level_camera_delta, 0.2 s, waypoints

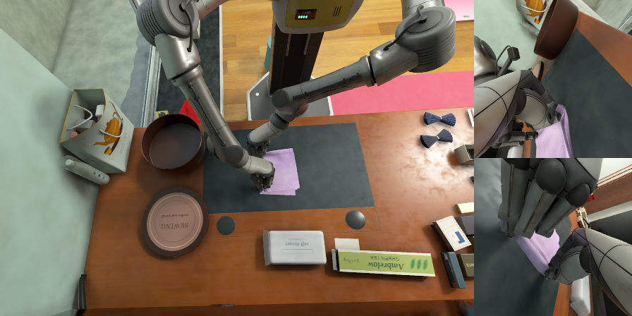R 29 831 216, 5 88 -47, 100 -3 5, 0, tips 17 42 135, 18 58 136, 7 48 68, -11 47 60. L 18 834 324, -1 88 -47, 96 14 23, 0, tips 17 -40 134, 18 -58 136, 7 -47 72, -11 -46 63. Camera 856, -6 93 36, 100 7 0

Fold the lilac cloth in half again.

R500500500t506544475i509455472m500499501r500500500 L497500500500500500517t498514499i498483499m500501508r501503508
